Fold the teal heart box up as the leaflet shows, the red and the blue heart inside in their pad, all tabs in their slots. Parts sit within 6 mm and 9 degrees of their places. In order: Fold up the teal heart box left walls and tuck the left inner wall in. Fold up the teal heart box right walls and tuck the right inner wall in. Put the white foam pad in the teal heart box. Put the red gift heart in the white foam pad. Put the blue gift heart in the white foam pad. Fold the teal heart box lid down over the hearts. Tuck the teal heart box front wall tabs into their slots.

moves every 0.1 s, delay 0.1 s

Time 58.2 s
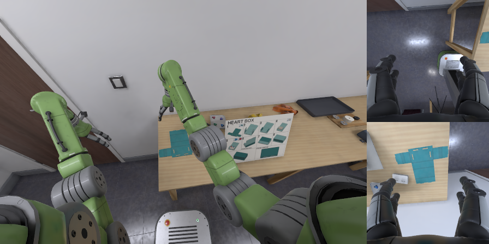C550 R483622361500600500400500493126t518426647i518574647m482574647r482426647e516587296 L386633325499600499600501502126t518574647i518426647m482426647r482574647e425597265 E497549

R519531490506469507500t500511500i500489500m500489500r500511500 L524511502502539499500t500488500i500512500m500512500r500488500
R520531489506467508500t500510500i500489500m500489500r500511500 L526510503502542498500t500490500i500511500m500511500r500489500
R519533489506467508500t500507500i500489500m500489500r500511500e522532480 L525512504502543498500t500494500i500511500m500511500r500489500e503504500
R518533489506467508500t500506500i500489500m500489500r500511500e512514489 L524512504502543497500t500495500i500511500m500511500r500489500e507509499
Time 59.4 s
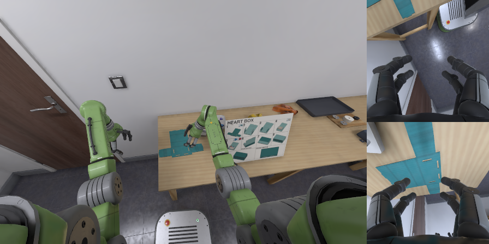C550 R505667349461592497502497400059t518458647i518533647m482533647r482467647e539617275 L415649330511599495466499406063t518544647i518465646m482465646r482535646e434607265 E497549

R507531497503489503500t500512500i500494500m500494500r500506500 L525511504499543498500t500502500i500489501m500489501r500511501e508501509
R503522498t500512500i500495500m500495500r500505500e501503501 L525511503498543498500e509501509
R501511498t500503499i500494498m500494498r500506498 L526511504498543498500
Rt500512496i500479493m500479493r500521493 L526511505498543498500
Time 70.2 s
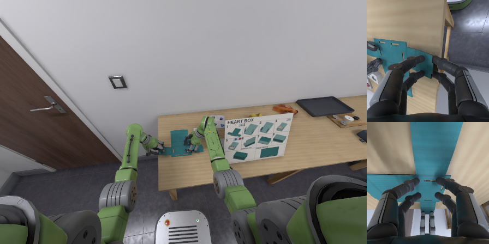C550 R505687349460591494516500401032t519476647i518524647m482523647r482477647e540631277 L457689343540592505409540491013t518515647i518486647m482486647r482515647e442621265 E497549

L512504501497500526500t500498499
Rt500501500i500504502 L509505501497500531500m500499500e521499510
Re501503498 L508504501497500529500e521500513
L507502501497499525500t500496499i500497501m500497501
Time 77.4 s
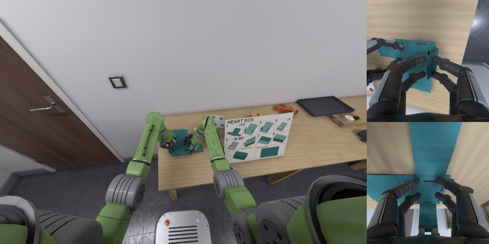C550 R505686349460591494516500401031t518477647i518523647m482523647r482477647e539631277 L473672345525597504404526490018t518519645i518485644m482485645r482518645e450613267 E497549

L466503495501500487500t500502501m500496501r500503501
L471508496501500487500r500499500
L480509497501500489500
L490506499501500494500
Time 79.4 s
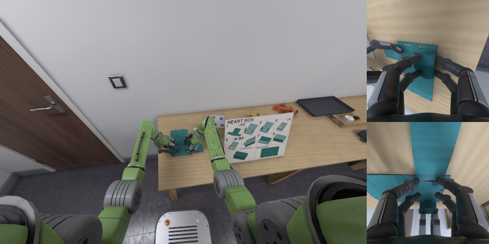C550 R505686349460591494516500401031t519476647i518523647m482523647r482477647e540630277 L476683344544590505411544491029t518522647i518478646m482477647r482523647e447619265 E497549

L507505500499500511500
Rt499500500 L505503500499500513500
L504503500499500514500
Ri500501501 L503503500499500513500i500500501
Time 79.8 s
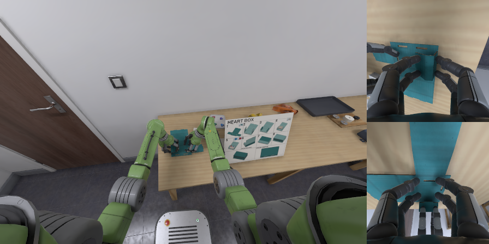C550 R505686349460591494516500401031t518477647i518523647m482523647r482477647e540630277 L478685345528596503404528491029t518522647i518478646m482477647r482523647e450619267 E497549

L501501500499500508500
Rt501500500 Li500500501
hold
Lm500501500
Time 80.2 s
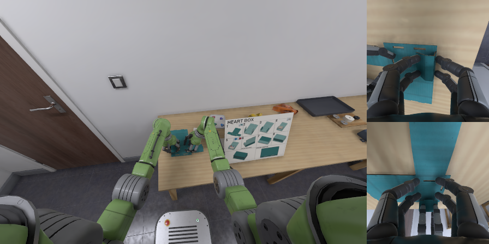C550 R505686349460591494516500401030t518477647i518523647m482523647r482477647e540630277 L478685345518598502402518491029t518522647i518477647m482477647r482523647e453618269 E497549

hold
Li500500499
L500501500
L500502500
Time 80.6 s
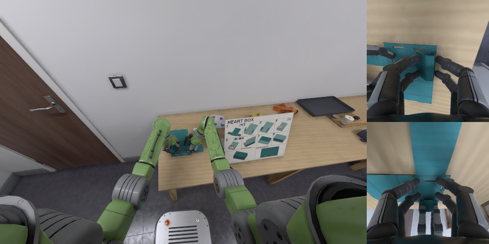C550 R505686349460591494516500401030t518477647i518523647m482523647r482477647e540630277 L478685345518598502402519491029t518523647i518477647m482478647r482523647e453618269 E497549

hold
hold
hold
L501501499500500505500
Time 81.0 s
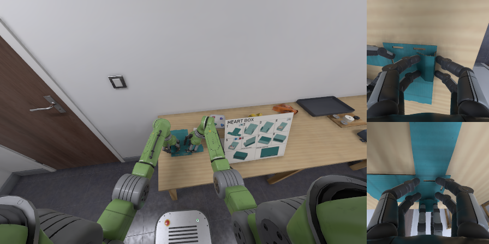C550 R505686349460591494516500401030t518477647i518523647m482523647r482477647e540630277 L478686345518598502402519491029t518523647i518477646m482478646r482523647e453618269 E497549

L501503499499500509500
L501503500499500509500
Rt501500499 L501503500499499508500
L501504499499496509500m500500501
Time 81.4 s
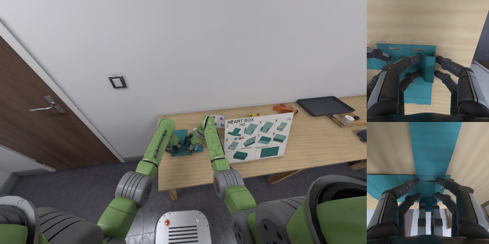C550 R505686349460591494516500401030t518477647i518523647m482523647r482477647e540630277 L478686345507600502401507490030t518523647i518477646m482478646r482523647e455617270 E497549

L500504499498491510500
Rt500501500 L499502500498486508500
L497502500499484504500m500501500
L498502499500490502500m500502499
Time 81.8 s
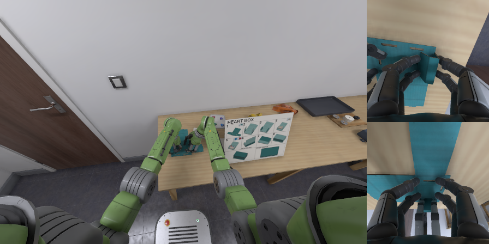C550 R505686349460591493516500401030t519477646i518523646m482523647r482477647e539630277 L477687345495600499403495475031t518524647i518477646m482475648r482523647e458615273 E497549

Lt500497499
Rt500500501 L499501499500499500500m500505499
Lt500496499m500505499
Lm500506499
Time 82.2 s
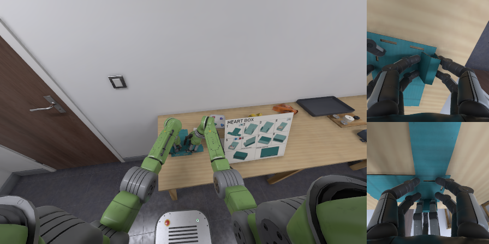C550 R505686349460591494516500401030t519477646i518523646m482523647r482477647e540630277 L477688344494600499405494469032t518525647i518477646m482474647r482523647e458615274 E497549

L499501500500499500500t501495499m500507498
L498501500500495500500
L498501500500491500500m500507498
L498501500500490500500t500494499m500507499
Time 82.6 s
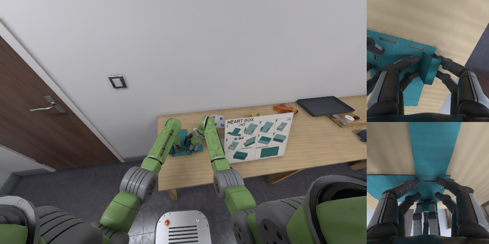C550 R505686349460591494516500401030t519478647i518523647m482523647r482477647e540630277 L476688344494600499407494465032t519525647i518477646m482475647r482523647e458615274 E497549

L498502499500490500500t500494498
L499503499500491500500t500493498m500508499
L499504500499491500500
L500503501500491500500t501493498
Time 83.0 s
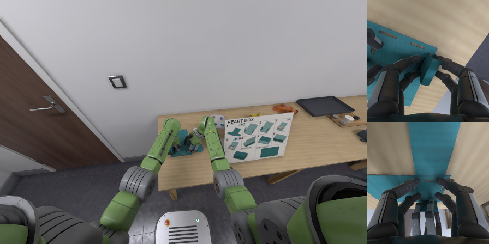C550 R505686349460591494516500401030t519477647i518523647m482523647r482477647e540630277 L476688344495600498412494453031t518524647i518477646m482477647r482523647e458615274 E497549

L499503500500492500500m500508498
Rt500499500 Lt501491498
L499503500500497500500
Lt501490498m500510498
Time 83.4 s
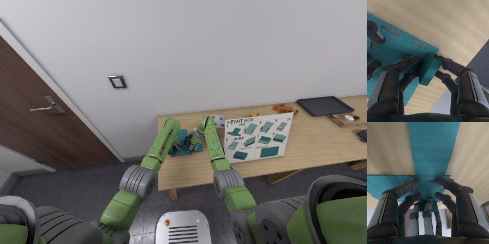C550 R505686349460591494516501401030t518477647i518523646m482523647r482477647e540630277 L476689344495600498416494447032t518525647i518477646m482475647r482523647e458614275 E497549

Lm500511498
L500502500500500500500t501489497
L502499500500508500500t501488497m500512498
Ri500503502 L505496500500517500500
L507494501501521498500t500488497
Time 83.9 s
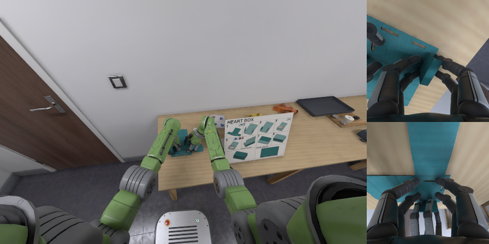C550 R505686349460591494516500401030t518477647i518523646m482523647r482477647e540630277 L476688344495600498412494452031t519525647i518477646m482477647r482523647e458614275 E497549

L507493501501522496500m500508498
L507494501501519495500t500490496m500504498
L505497502502515495500m500500499
L499500500506508497500m500493501
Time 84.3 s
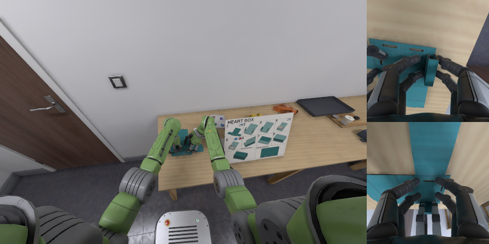C550 R505686349460591494516500401030t519477646i518523647m482523647r482477647e540630277 L478687344498600500402498481029t519522647i518477646m482486645r482523647e458615273 E497549

L495501499510502500500t499491497m500492502
Rt499500501 L495501497517500502500m500493502
R499504497t499497501i500506502m500503500r500497500 L498501497522500503500t499496499
R499497497t499490501i500513502m500509500r500492500 L500501496523500503500t499498500
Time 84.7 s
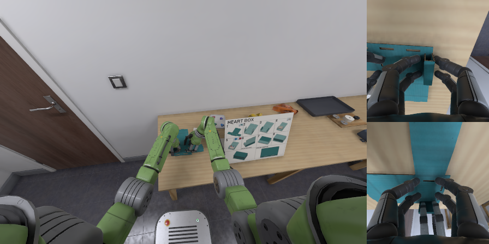C550 R505686349460591494516500401030t518477647i518523647m482523647r482477647e540630277 L476687344499599515401501488023t519516644i518477646m482479646r482523647e455620263 E497549

R500488497500500500500t500482500i500521501m500514500r500487500 L500500497522501502500t500501501i500502500m500503500r500497500
R505481497501501496500t501482499i500522499m500517500r500483500 L500499498514501501500t500505502i500504500m500505500r500494500
R510480496501502491500t501487499i500513498m500515500r500485500
R516486494502503484500i500505499 L500500499t500504501i500504500m500505500r500494500
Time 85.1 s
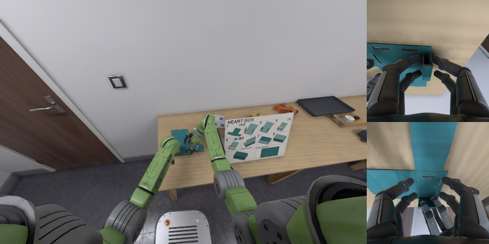C550 R506681348462592494515500401063t518461647i518540648m482535647r482465647e540629276 L476687344497591542401501489022t518517645i518479646m482480647r482521647e451626247 E497549

R522491492502503477500t500498500 Li500504500m500505500r500494500
R524494490502504475500 Li500504501m500505500r500494500
R524495490502504474500 L499500498i500504500m500500499r500499499
R524496489502504474500 L497500494500502500500i500505500m500500499
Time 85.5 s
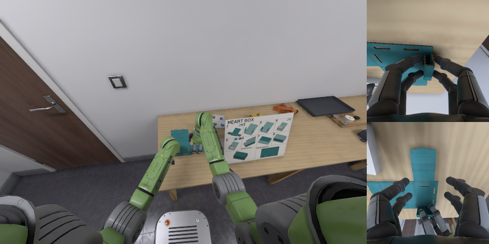C550 R515677345490600499510500400074t519455647i518545647m482545647r482456647e537627272 L476687344497590542401501489022t518520646i518483647m482484647r482516648e451626247 E497549

R522498487502505476500 L495500490500505500500i500506500
R515501482501506481500 L493500487501507500500i500501500r500498499
R508503479501506487500 L492500485501508501500t500495499i500507497m500508498r500490497
R502505478500506492500 L492500483500509501500t500490496i500514493m500515494r500482493
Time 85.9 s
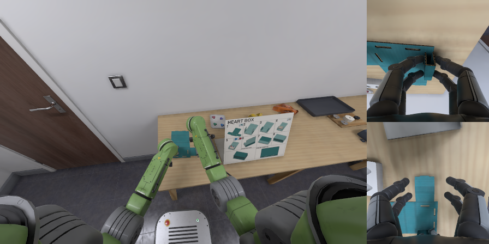C550 R525676339523597501502500400074t518455647i518545647m482545647r482456647e535626267 L474687341500590543400502496018t518520646i518486647m482484646r482517647e449626242 E497549

R498507479500506497500 L492500484500509500500t500487495i500519491m500520492r500478491
R495507480500506499500 L493500487500508500500
R496507481499505499500 L495500489500506500500t500490496r500479491
R498504488499503500500 L497500494m500518492
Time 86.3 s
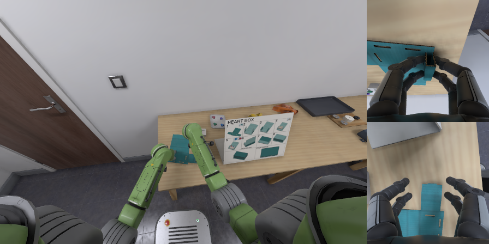C550 R525679330530595499493501400074t518455647i518545647m482545647r482456647e536628261 L471687335505590543400501509013t518517645i518488646m482486646r482515647e446626235 E497549

hold
hold
hold
R500506495500504500500 L500499499
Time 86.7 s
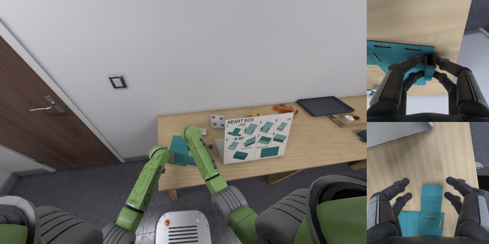C550 R524680328530595497490500400074t518455647i518545647m482545647r482456647e536628259 L470687334506590543401501511013t518517645i518488645m482486646r482515647e445626234 E497549

R499512491500507500500
R500513492500505500500
R500511495501503500500
R500509497
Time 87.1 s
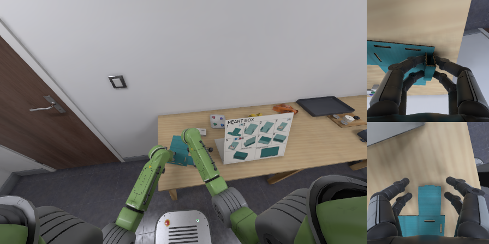C550 R524684325530595495483500401074t518455647i518545647m482545647r482456647e536630258 L470687333506590543401501511013t518517645i518488645m482486646r482515647e445626233 E497549

R500507498
R500504499
hold
hold
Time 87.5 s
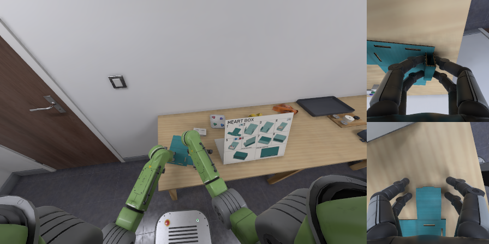C550 R524687325530595495482501402074t518455647i518545647m482545647r482456647e537632258 L470687333506590543401501511013t518517645i518488645m482486646r482515647e445626234 E497549

Rt500503500i500498500m500497500r500502500
Rt500509500i500492500m500492500r500508500
Rt500512500i500488500m500488500r500512500
R501501499500500500500t500512500i500488500m500488500r500512500
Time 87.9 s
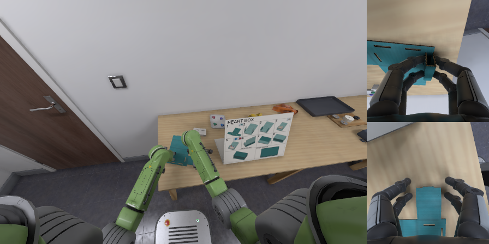C550 R524687325530595495482501402064t518461647i518541647m482543647r482458647e537632258 L470687334506590543401501511013t518517645i518488645m482486646r482515647e445626234 E497549

Rt500512500i500488500m500488500r500512500 Li500516493r500478490
Rt500505500i500489500m500488500r500512500
Rt500505500i500494500m500501500r500500499
Ri500497499m500498499r500503499
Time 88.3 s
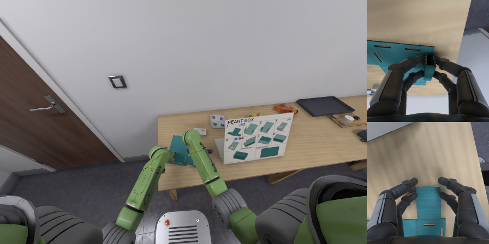C550 R524687325529595495482501402039t518473647i518527647m482532647r482470647e537632258 L470687334506590543401501511013t518517645i518488646m482486646r482515646e445626234 E497549

Rt500508498i500491497m500491498r500509498
R500501499t500509498i500489497m500488498r500513498
Rt500509498i500489497m500487498r500514497
Rt500506498i500492498m500486497r500514497
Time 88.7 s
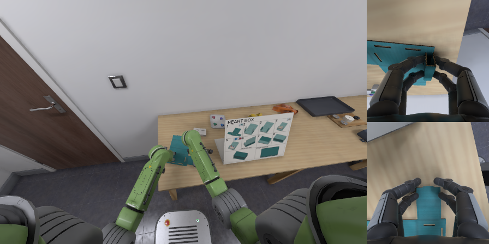C550 R524687325530595495482501402021t518481645i518518644m482531646r482471646e537632258 L470687334506590543401501511013t518517645i518488646m482486646r482515646e445626234 E497549

Rt500493502i500508503m500493501r500505501
Ri500510503m500492500r500506500
Rm500491500
R500498498m500490499r500507499
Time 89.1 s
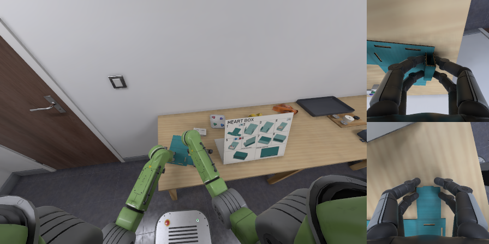C550 R524687325529595496482501402029t518477646i518522646m482530647r482471647e537632258 L470687334506590543401501511013t518517645i518488646m482486646r482515646e445626234 E497549

R500493499m500489499r500508499
R498486500m500488499r500510499
R495481500m500488498r500511498
R491479500m500487497r500512497
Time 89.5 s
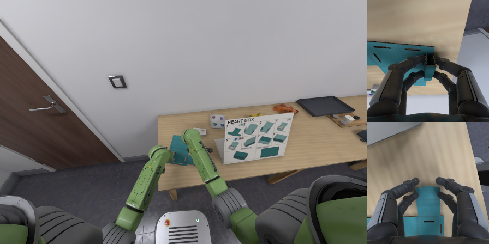C550 R523683325530595495482501402032t518476647i518524646m482529648r482470648e536630258 L470687333506590543401501511013t518517645i518488645m482486646r482515646e445626233 E497549

R487478501r500513497
R484480502m500486496r500514496
R484483503m500485496r500515496
R488489502m500485495r500516495
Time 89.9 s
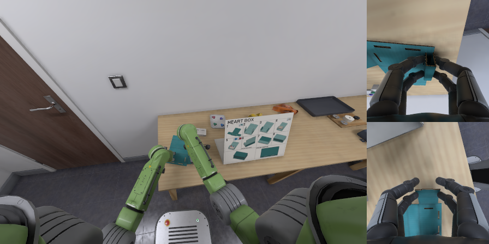C550 R518675326530595495482501402032t518476647i518524646m482529648r482470648e534626260 L470687333506590543401501511013t518517645i518488645m482486646r482515646e445626233 E497549

R493495500m500484495
R503502498m500483494r500517494
R512509496m500482494r500518494
R516515496m500481494r500519494
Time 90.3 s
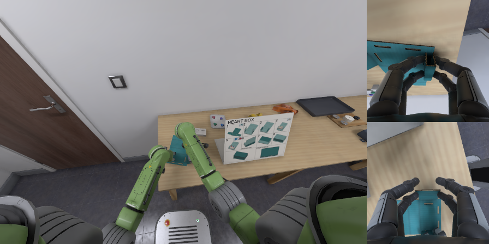C550 R517674326530595495482501402032t518476647i518524646m482529648r482470648e533624261 L470687333506590543401501511013t518517645i518488645m482486646r482515646e445626233 E497549

R515519496m500481494r500520494
R511518497m500480493r500521493
R508514498r500522493
R504507500m500495498r500505499
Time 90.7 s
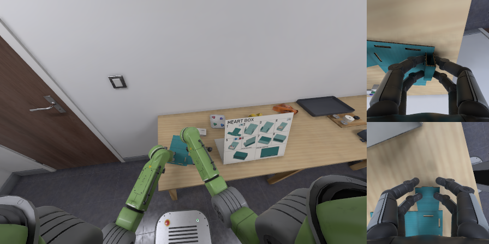C550 R522681325530595495482500402032t518476647i518524646m482515643r482485643e536629258 L470687333506590543401501511013t518517645i518488645m482486646r482515646e445626233 E497549

Rm500510504r500490504
Rm500513505r500486505
Rm500510503r500487504
Rr500490503
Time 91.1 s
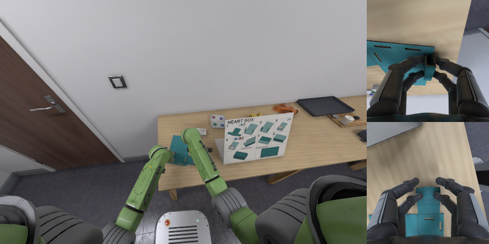C550 R523683325530595495482501402032t518476647i518524646m482521646r482480646e536630258 L470687333506590543401501511013t518517645i518488645m482486646r482515646e445626233 E497549

Rr500492502
hold
Rr500497500
Rt500496500i500504501m500504501r500495500
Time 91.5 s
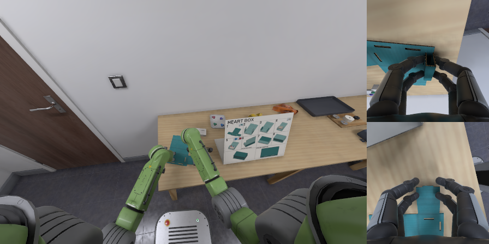C550 R523683325530595495482501402032t518476647i518524646m482524646r482472648e536630258 L470687333506590543401501511013t518517645i518488645m482486646r482515646e445626233 E497549

Rt500491500i500510500m500510501r500490499
Rt500486500i500515500m500515500r500485499
Rt500483500i500518500m500520500r500486499
Rt500487500i500514500m500518500
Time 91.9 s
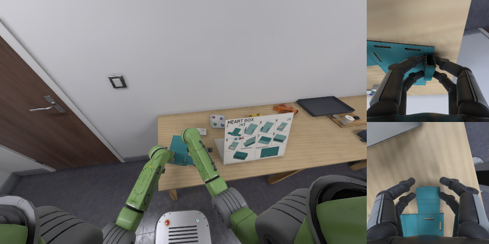C550 R523683325530595495482501402055t518464647i518535647m482535647r482460647e536630258 L470687333506590543401501511013t518517645i518488645m482486646r482515646e445626233 E497549

Rm500509500r500496500
hold
Rm500499500
R501496499500501500500
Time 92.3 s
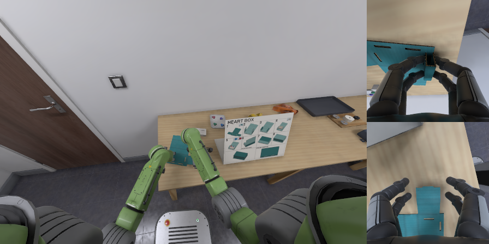C550 R523683325530595495482501402075t518454647i518546647m482547647r482454647e536630258 L470687333506590543401501511013t518517645i518488645m482486646r482515646e445626233 E497549

R502487498500503501500
R503481498500509504500t500504500i500496500m500497500r500504500 Lt500491497i500515494
R504484499500522508500t500509500i500491500m500491500r500509500e504490505
R504489500499532512500t500512500i500488500m500489500r500512500e506489506 Le500502501
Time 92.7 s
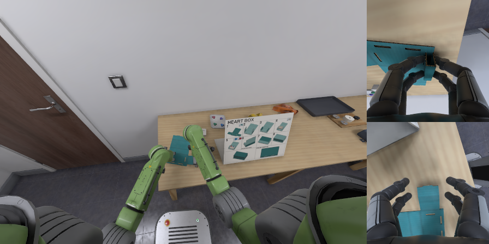C550 R524677324525597493471500404072t518456647i518544647m482545647r482456647e537628258 L470687333506590543401501511013t518517645i518488646m482486646r482515646e445626233 E497549

R503493501499537514500t500511500i500488500m500488500r500512500e508492504
R502496500499538514500t500512500i500488500m500488500r500512500e509499499
R502496499499537514500t500513500i500488500m500488500r500512500e510504495
R502497498500537514500t500513500i500487500m500487500r500512500
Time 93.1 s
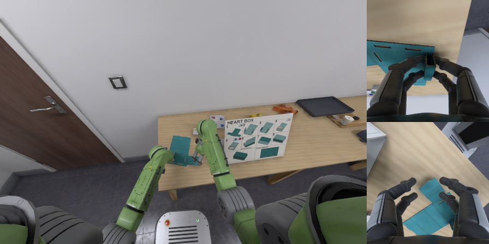C550 R524675324497599485426488434043t518471647i518530647m482531647r482470647e540626259 L470688333506590543401501511013t518517645i518488646m482486646r482515646e445627233 E497549

R503498499500537514500t500512500i500487500m500487500r500513500
R502498499499537514500t500506500i500494500m500489500r500507500
R502499498499538514500t500504500i500494500m500494500r500506500
R502502498500535513500t500505498i500494498m500494498r500506498
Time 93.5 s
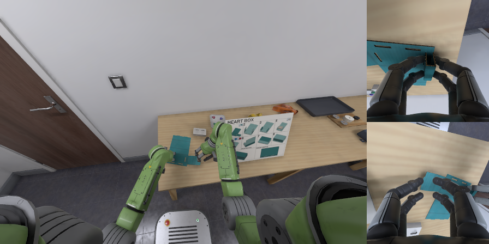C550 R524674325470595494406469483018t518484647i518518647m482517647r482482647e544632254 L470687333506590543401501511013t518517645i518488646m482486646r482515646e445627233 E497549

R501505498500526511500t500502500i500499500m500498500r500501500
R500506498500517507500i500499500m500499500r500502500
R500504499500509503500
Rt500499500i500499500r500501500
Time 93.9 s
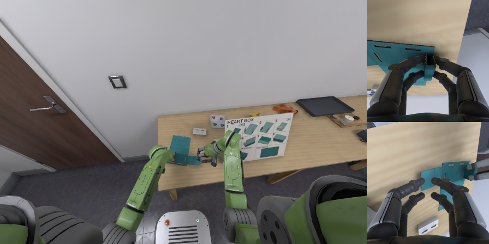C550 R524676325457590507411457516012t518487647i518515647m482514647r482485647e545639246 L470687334506590543401501511013t518517645i518488646m482486646r482515646e445627234 E497549

hold
R500500499
R500503499
R499512499500499500500
R498520499
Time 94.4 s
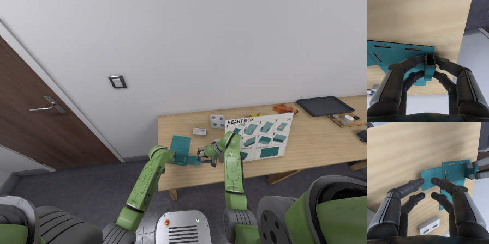C550 R524677325457590507411457517012t518486647i518514647m482514647r482486647e545639245 L470688333506590543401501511013t518517645i518488646m482486646r482515646e445627234 E497549

R499521499
R498517500500500499500
R494509500500500497500
R490504500499500494500
